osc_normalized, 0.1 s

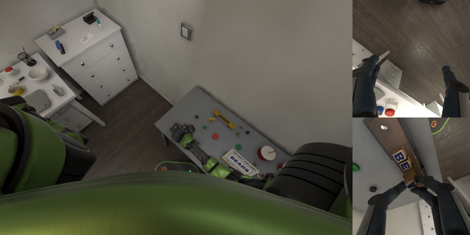R 379 -26 98, 21 15 -97, -49 87 3, 8, tips 0 -16 145, 12 16 146, -12 4 145. L 251 741 262, 0 0 -100, -100 0 0, 126, tips 0 75 145, 12 -74 147, -12 -74 147. Base. Camera 90 7 1029, 39 3 -92, 8 -100 0

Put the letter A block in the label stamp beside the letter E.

[-0.004, -0.008, -0.034, -0.001, 0.009, -0.006, 1.00, 0.000, 0.000, 0.000, 0.000, 0.000, 0.000, 0.000, 0.000, 0.000, 0.000, 0.000, 0.000, 0.000, 0.000, 0.000, -1.00, 0.000, 0.000, 0.000, 0.000, 0.000, 0.000, 0.000, 0.000, 0.000, 0.000, 0.000, 0.000]
